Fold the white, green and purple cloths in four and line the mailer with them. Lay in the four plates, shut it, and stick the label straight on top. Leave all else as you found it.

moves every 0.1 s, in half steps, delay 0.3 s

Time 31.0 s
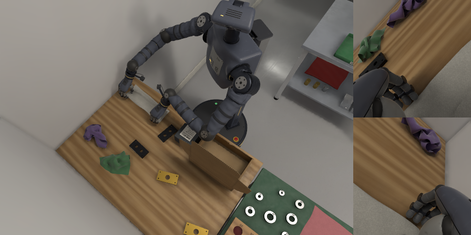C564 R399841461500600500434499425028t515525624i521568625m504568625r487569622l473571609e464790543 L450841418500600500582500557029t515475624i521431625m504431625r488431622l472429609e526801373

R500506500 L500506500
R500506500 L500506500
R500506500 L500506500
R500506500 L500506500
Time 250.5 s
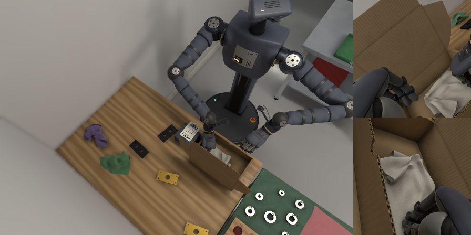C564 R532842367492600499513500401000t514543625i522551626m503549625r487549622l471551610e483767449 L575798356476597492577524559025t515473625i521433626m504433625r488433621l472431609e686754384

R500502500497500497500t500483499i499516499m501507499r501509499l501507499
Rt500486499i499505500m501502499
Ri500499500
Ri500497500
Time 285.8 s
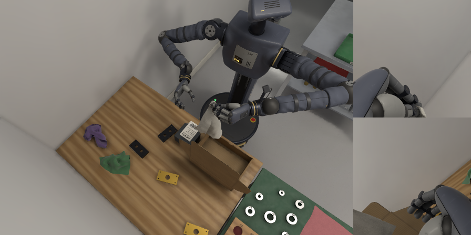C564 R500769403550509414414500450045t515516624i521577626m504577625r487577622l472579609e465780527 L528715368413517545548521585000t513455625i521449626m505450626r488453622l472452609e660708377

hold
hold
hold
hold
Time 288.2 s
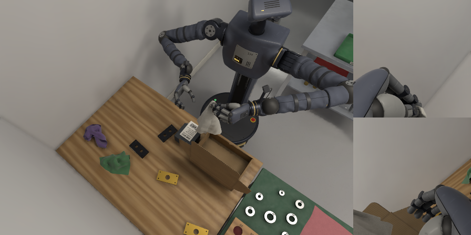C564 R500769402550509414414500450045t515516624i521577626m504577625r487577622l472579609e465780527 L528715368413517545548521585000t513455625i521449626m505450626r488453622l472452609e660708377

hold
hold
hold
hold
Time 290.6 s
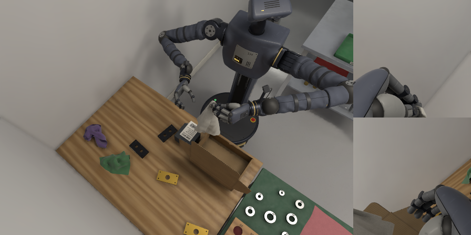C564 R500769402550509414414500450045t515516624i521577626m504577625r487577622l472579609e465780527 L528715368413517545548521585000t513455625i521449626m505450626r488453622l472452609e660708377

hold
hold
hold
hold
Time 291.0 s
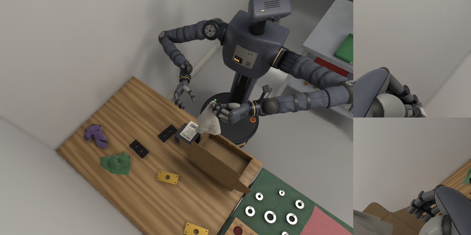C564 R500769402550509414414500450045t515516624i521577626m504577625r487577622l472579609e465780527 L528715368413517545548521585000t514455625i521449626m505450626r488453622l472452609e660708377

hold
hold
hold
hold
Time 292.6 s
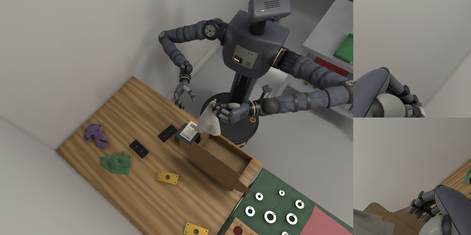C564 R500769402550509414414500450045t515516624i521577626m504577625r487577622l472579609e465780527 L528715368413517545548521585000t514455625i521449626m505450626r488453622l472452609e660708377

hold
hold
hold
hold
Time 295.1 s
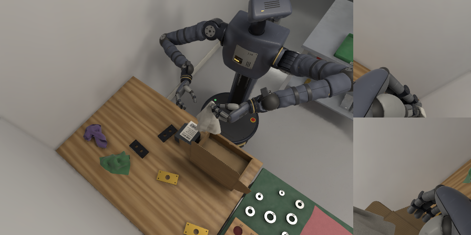C564 R502768402551508414414500449045t515516624i521577626m504577625r487577622l472579609e466784525 L527715367412511545543481588000t513455625i521448626m504450626r488453622l472452609e656694385

R505498497 L498502496528498492500
R505498497 L498500496528498492500
R505498497 L498500499526498491500
R504498498 L497500500526498491500e495508490
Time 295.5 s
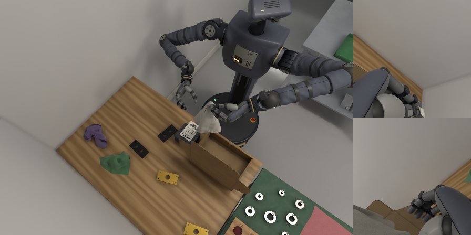C564 R503768401551509414414500449045t515516624i521577626m504577625r487577622l472579609e467784524 L526716367411509546539461583000t513455625i521448626m504451626r488453622l472452609e655693385

R504498498 L497500500528498492500
R505498497 L497500497528498492500e496518483
R505498497 L497500497528498492500m501508496
R505500497 L497502497528498492500e493520484
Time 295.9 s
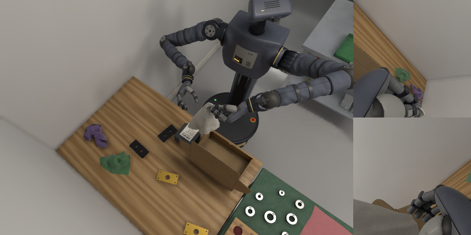C564 R504768401551508414414500449045t515516624i521577626m504577625r487577622l472579609e467785523 L526715366411506546534443574000t513455625i521448626m504451626r488453622l472452609e654694384

R505500497 L497500500526500491500
R504498498 L497500497526500491500e490522481
R504498498 L496500499528500492500e490524478
R505500497 L497502497528500492500e490524481
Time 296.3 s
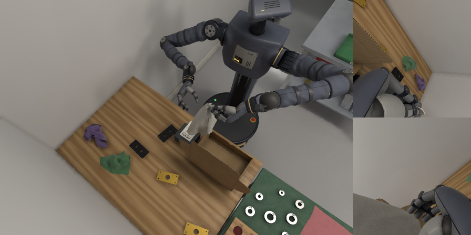C564 R505768400551509414414500449045t515516624i521577626m504577625r487577622l472579609e467786521 L525716366411502545529426561000t513455625i521448626m503451626r488453622l472452609e653698381

R505500497 L497500497526500491500e489522483
R504500498 L496500499526500491500
R506498500 L496500499528500492500e486522483
R506498500500498500500 L497500500526500494500e486526483
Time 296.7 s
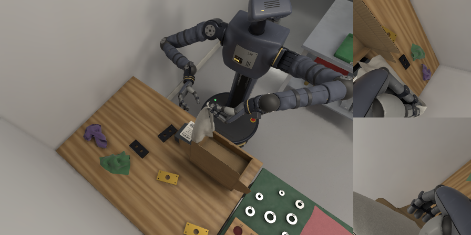C564 R506768399551509414414500449045t515516624i521577626m504577625r487577622l472579609e467787520 L524716365411499545523414545000t513455625i521448626m503451626r488453622l472452609e650703377

R507498498 L497502497525500492500e486526483
L497500497526500491500
R504498498 L497502497528502492500e482524485
R504498498 L497500500528502492500e481530482
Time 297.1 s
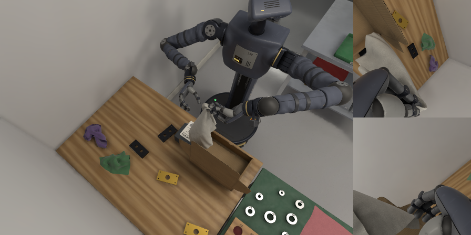C564 R507767399552509415414500448045t515516624i521577626m504577625r487577622l472579609e467787519 L524716365410496544517405527000t513455625i521448626m503451626r488453622l472452609e647707373

R505498497 L497500497528502492500e480528483
R505498497 L498500496528502492500e480526486
R506498500 L497500497528502492500e479528488
R506498500 L496500499526502494500e479526488
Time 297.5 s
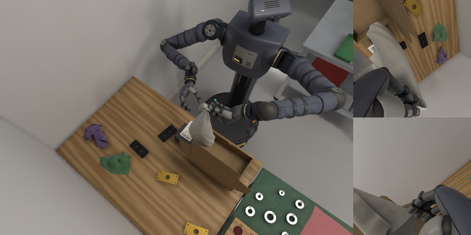C564 R508767398552509415415500448045t515516624i521577626m504577625r487577622l472579609e468788518 L523716365410493544511401507000t513455625i521448626m503451626r488453622l472452609e643712370

R506498500 L496500499526502494500e479526488
R504498498 L498500499525502492500e481528489
R505500497 L498500499525502492500
R504500498 L498500499519502496500e481520492
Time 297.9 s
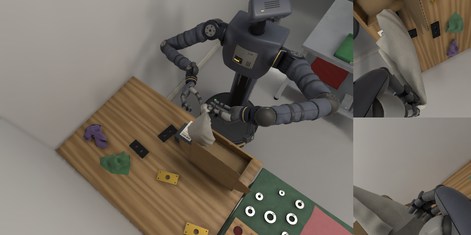C564 R509767398552509415414500448045t515516624i521577626m504577625r487577622l472579609e468788517 L522716364411490543505401487000t513455625i521448626m503451626r488453622l472452609e638718367

R503500500 L497500500513502498500
hold
hold
hold
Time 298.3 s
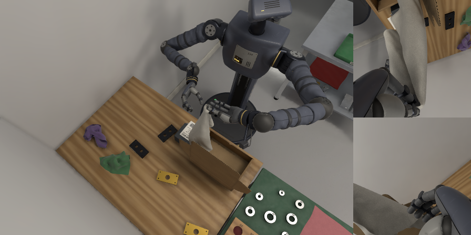C564 R510767397552509415414500448045t515516624i521577626m504577625r487577622l472579609e468789516 L522716363411487543500404471000t513455625i521448626m503451626r488453622l472452609e634722366

hold
hold
hold
hold
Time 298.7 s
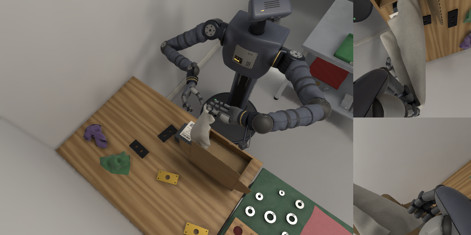C564 R510767397552509415414500448045t515516624i521577626m504577625r487577622l472579609e468789516 L522716364411487543499405470000t513455625i521448626m503451626r488453622l472452609e634722366

hold
hold
hold
hold
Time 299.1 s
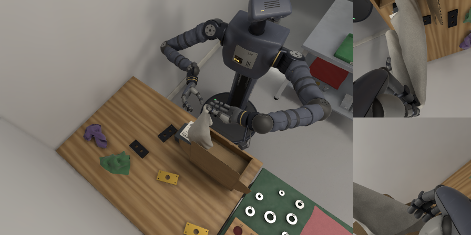C564 R510767397552509415414500448045t515516624i521577626m504577625r487577622l472579609e468789516 L522716364411487543499405470000t513455625i521448626m503451626r488453622l472452609e634722366

hold
hold
hold
hold
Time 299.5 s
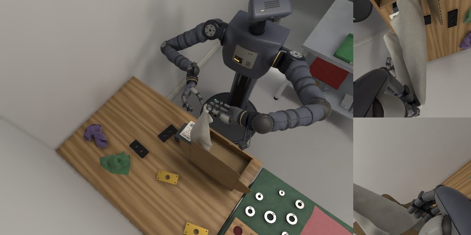C564 R510767397552509415414500448045t515516624i521577626m504577625r487577622l472579609e468789516 L522716364411487543499405470000t513455625i521448626m503451626r488453622l472452609e634722366

hold
hold
hold
hold
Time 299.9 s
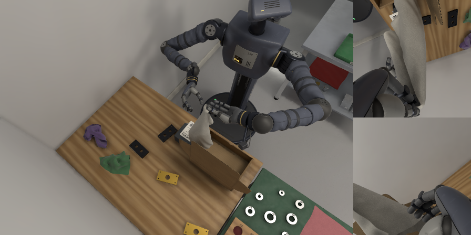C564 R510767397552509415414500448045t515516624i521577626m504577625r487577622l472579609e468789516 L522716364411487543499405470000t513455625i521448626m503451626r488453622l472452609e634722366

hold
hold
hold
hold
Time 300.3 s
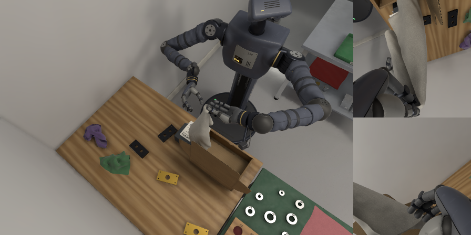C564 R510767397552509415414500448045t515516624i521577626m504577625r487577622l472579609e468789516 L522716364411487543499405470000t513455625i521448626m503451626r488453622l472452609e634722366

hold
hold
hold
hold
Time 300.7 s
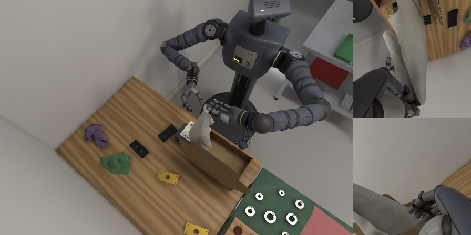C564 R510767397552509415414500448045t515516624i521577626m504577625r487577622l472579609e468789516 L522716364411487543499405470000t513455625i521448626m503451626r488453622l472452609e634722366

hold
hold
hold
hold
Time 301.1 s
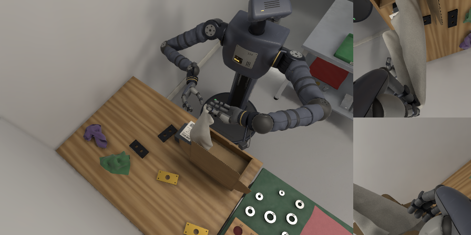C564 R510767397552509415414500448045t515516624i521577626m504577625r487577622l472579609e468789516 L522716364411487543499405470000t513455625i521448626m503451626r488453622l472452609e634722366

hold
hold
hold
hold
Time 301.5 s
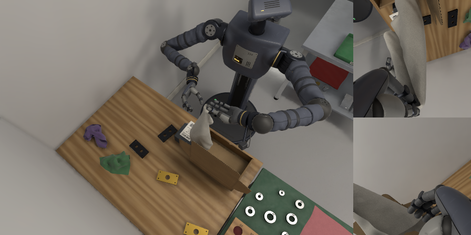C564 R510767397552509415414500448045t515516624i521577626m504577625r487577622l472579609e468789516 L522716364411487543499405470000t513455625i521448626m503451626r488453622l472452609e634722366

hold
hold
hold
hold
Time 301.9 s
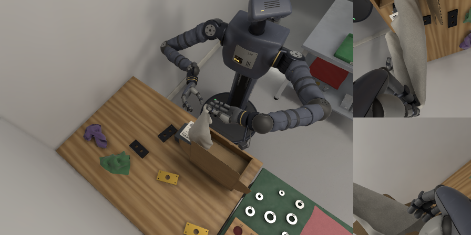C564 R510767397552509415414500448045t515516624i521577626m504577625r487577622l472579609e468789516 L522716364411487543499405470000t513455625i521448626m503451626r488453622l472452609e634722366

hold
hold
hold
hold
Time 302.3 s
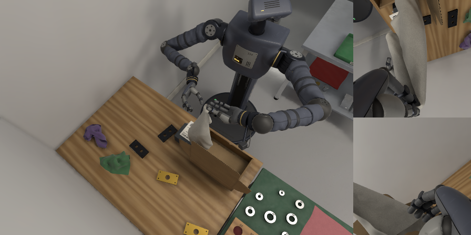C564 R510767397552509415414500448045t515516624i521577626m504577625r487577622l472579609e468789516 L522716364411487543499405470000t513455625i521448626m503451626r488453622l472452609e634722366

hold
hold
hold
hold
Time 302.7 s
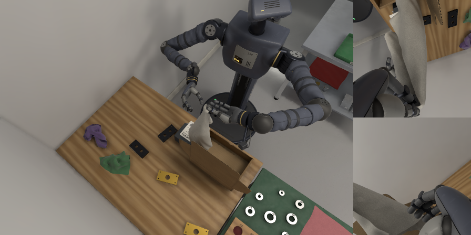C564 R510767397552509415414500448045t515516624i521577626m504577625r487577622l472579609e468789516 L522716364411487543499405470000t513455625i521448626m503451626r488453622l472452609e634722366

hold
hold
hold
hold
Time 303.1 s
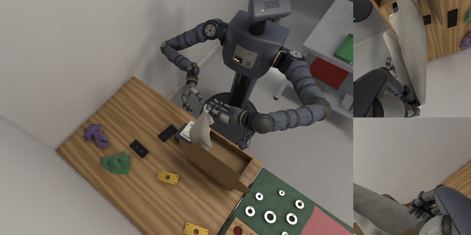C564 R510767397552509415414500448045t515516624i521577626m504577625r487577622l472579609e468789516 L522716364411487543499405470000t513455625i521448626m503451626r488453622l472452609e634722366

hold
hold
hold
hold
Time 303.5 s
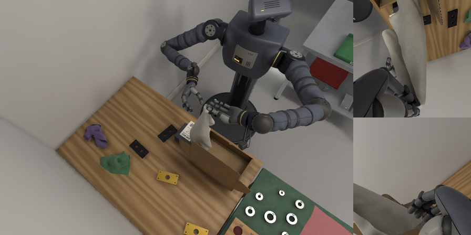C564 R510767397552509415414500448045t515516624i521577626m504577625r487577622l472579609e468789516 L522716364411487543499405470000t513455625i521448626m503451626r488453622l472452609e634722366

hold
hold
hold
hold
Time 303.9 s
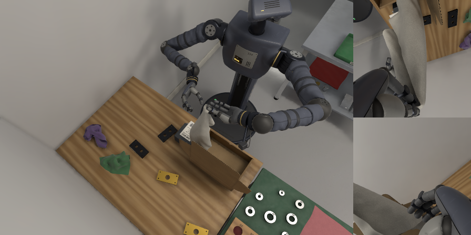C564 R510767397552509415414500448045t515516624i521577626m504577625r487577622l472579609e468789516 L522716364411487543499405470000t513455625i521448626m503451626r488453622l472452609e634722366

hold
hold
hold
hold
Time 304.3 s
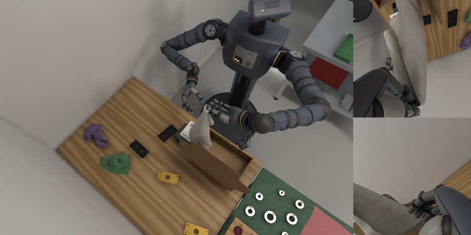C564 R510767397552509415414500448045t515516624i521577626m504577625r487577622l472579609e468789516 L522716364411487543499405470000t513455625i521448626m503451626r488453622l472452609e634722366

hold
hold
hold
hold
